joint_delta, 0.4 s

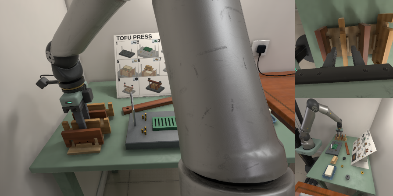R joints -5 28 43 106 -23 55 -34, 415 303 828, 0 -1 -100, 100 4 0, 36. Torso joints 355. Base. Camera -23 82 1156, 87 2 -50, -1 -100 -6

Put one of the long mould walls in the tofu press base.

R492512492507490484509500
